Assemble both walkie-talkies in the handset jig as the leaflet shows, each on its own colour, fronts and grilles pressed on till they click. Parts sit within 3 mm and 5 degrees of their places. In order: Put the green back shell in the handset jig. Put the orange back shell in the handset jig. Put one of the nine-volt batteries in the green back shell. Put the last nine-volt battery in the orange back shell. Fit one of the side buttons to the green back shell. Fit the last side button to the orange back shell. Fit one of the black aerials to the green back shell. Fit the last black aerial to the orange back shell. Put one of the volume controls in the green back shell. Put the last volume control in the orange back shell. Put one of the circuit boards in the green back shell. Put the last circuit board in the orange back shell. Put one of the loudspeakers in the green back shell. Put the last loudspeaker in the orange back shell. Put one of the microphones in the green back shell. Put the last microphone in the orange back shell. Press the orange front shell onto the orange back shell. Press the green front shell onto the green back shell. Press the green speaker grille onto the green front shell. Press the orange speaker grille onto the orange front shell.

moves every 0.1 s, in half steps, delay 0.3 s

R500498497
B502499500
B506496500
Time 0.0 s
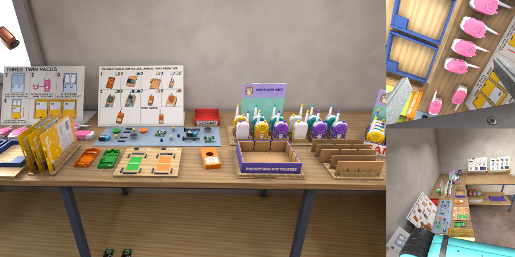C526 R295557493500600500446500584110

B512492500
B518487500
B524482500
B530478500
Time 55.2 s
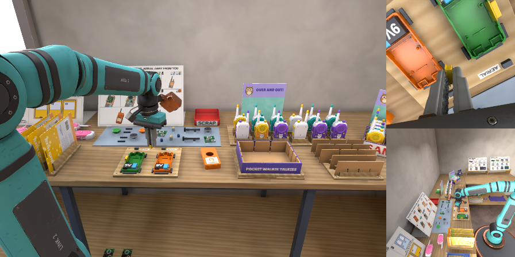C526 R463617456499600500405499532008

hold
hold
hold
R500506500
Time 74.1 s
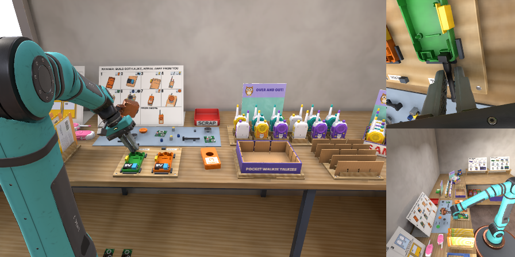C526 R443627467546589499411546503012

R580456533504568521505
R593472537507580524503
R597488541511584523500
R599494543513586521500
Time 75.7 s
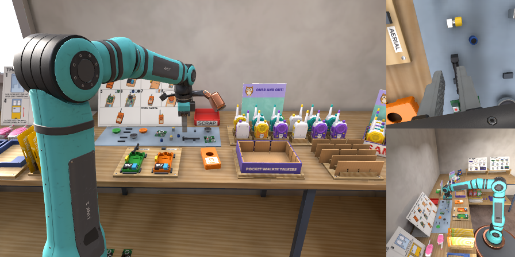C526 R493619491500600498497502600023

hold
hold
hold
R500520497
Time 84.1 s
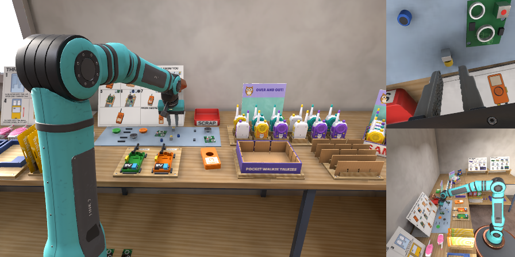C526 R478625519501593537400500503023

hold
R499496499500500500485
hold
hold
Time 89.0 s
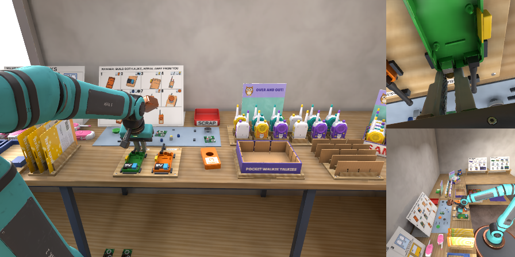C526 R451627465501592538400499503011

hold
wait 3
R499472499
R501448501500500500505
R517432523492500500500
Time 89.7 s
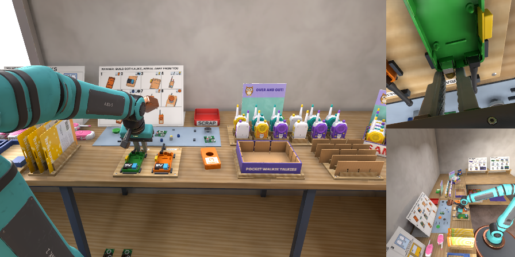C526 R451628465501592538400499503015

R537434548483500500503
R558454575475498500500
R569474589469498500500
R573490594469498500500
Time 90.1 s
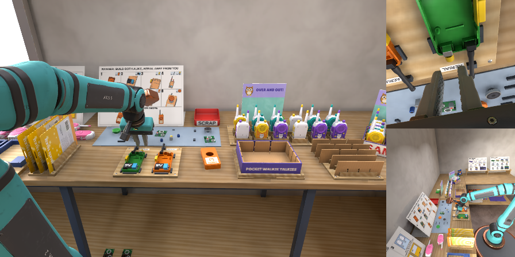C526 R452620466501593536400499503020

R575500595466498500504
R572508589469498500500
R566516584470498498500
R554526565477498500500
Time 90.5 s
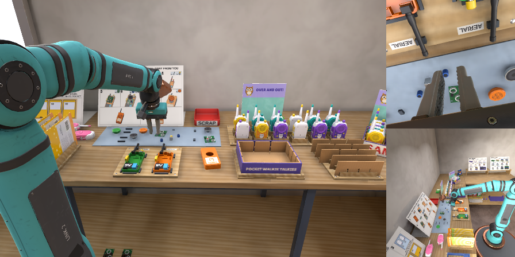C526 R464615482500598519400499502018

R538532547484498499500
R523524523
R508512509
hold
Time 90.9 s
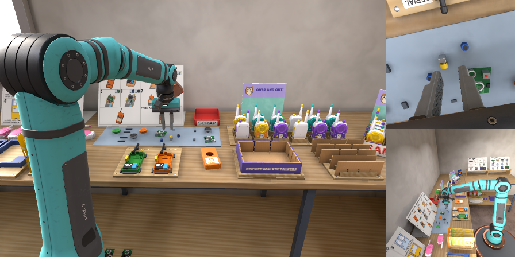C526 R475619496500600502400499501022

R499498499500500500500
hold
hold
R500520497500502500500
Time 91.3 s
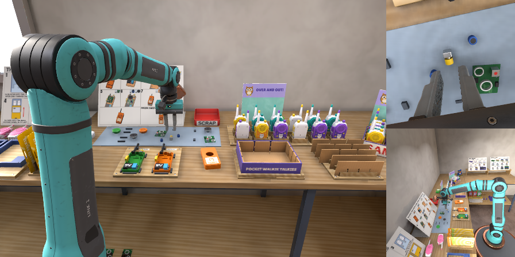C526 R477621498500600500400500501022

R501540496500506500500
R501550496
R500542497
R499524496
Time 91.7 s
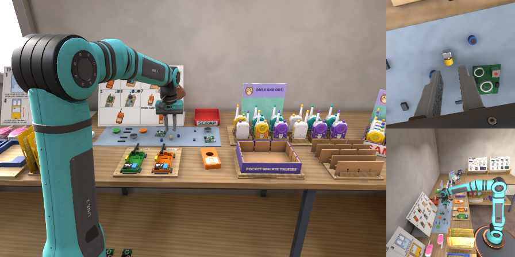C526 R477623498500600500400500501022

hold
hold
R500496497500500500485
hold
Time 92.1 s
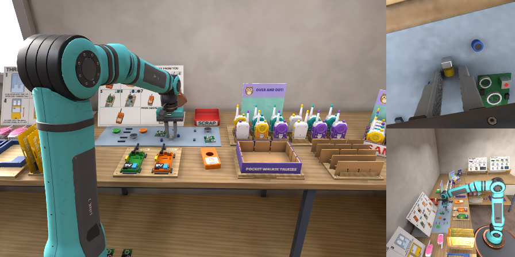C526 R477630498500600500400500503022

hold
hold
hold
hold
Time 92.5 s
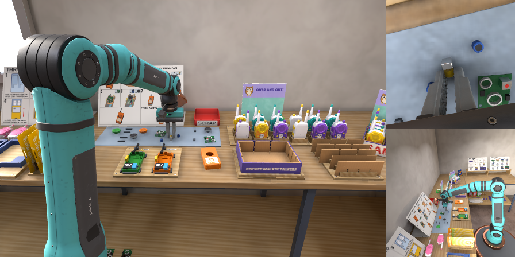C526 R477630498500600500400500503011

R499484499500500500504
R499468493
R500448466
R503438432
R505448397
R503468376
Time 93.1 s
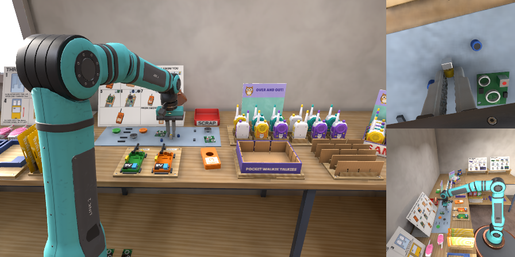C526 R477628497500600499400500503011

R505490371
R503504378
R503516404
R502526431
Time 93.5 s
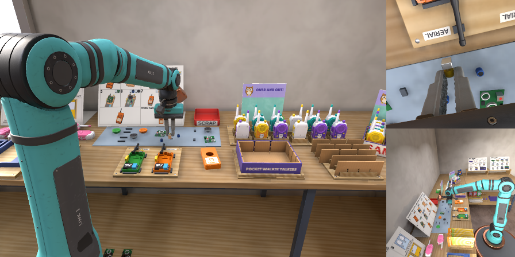C526 R478620480500600500400500503011

R502522462
hold
hold
hold
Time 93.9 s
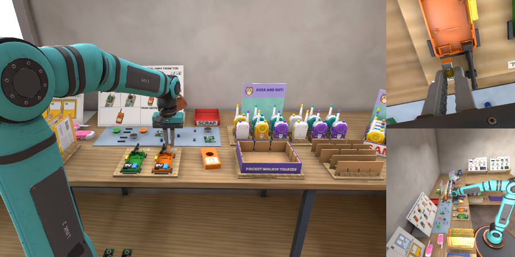C526 R478623465500600500400500503011

R499504496
R499510496501500501500
R500514497
R500512500
R499512501
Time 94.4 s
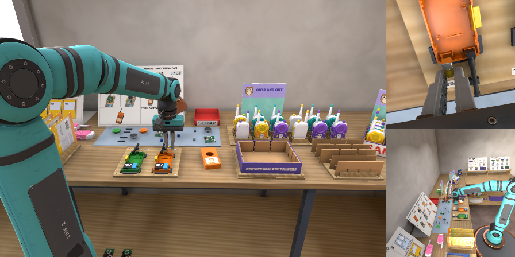C526 R478624464500600499400500503011

R499512501
hold
R500504500
hold
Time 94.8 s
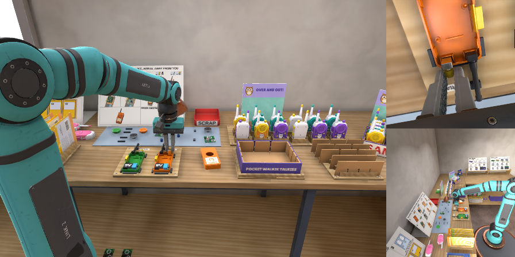C526 R478627464499600500400499503011

hold
R500498500500500500514
R500498500500500500504
hold
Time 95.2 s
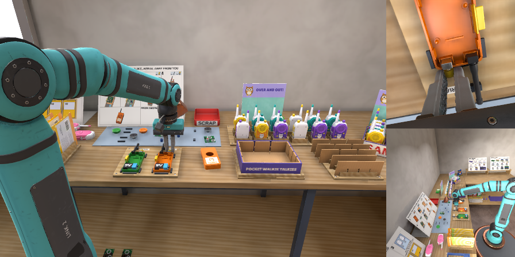C526 R478628464499600500400499503011

hold
hold
hold
hold
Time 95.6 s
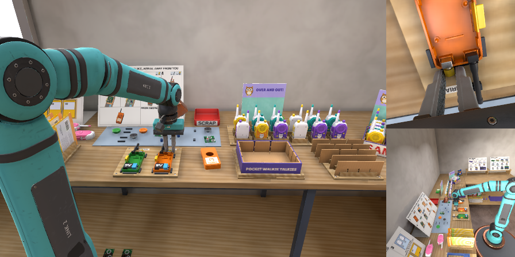C526 R478628464499600499400499503015

hold
R499474499
R497448503501502499504
R486432528504504499500
R472436559507506499500
R457456593508508500500
R450474612511508500500
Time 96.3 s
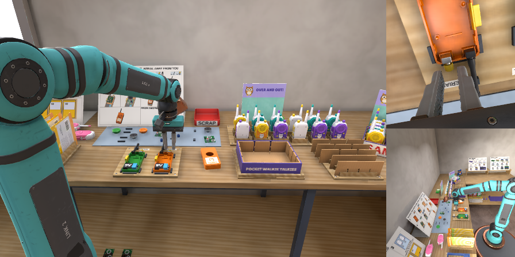C526 R478624465500600500400500504019

R449490619513510499500
R447498617513510499505
R449504613513510499500
R452514607511510500500
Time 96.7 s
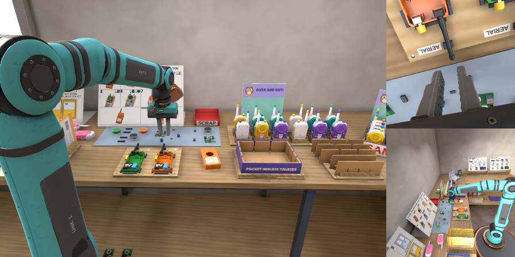C526 R471616480500600505400500508019

R462524583510508499500
R472532559507506499500
R484526530
R494514511503502500503
